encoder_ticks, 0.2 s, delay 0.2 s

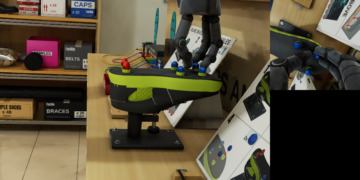R joints 145 20 -126 93 -76 49 131, 747 -114 211, 0 0 -100, 93 36 0, 10, tips 0 -18 176, 15 9 175, -15 21 179. Torso joints 327. Base. Camera 473 -968 359, 14 96 -26, 99 -13 7
3692,2277,617,3109,1180,2607,3541,10,0,-18,176,15,9,175,-15,21,179,327,0,0,2048

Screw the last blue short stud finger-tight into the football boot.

3701,2272,600,3110,1200,2616,3516,13,0,-18,176,15,14,176,-15,20,178,326,0,0,2048
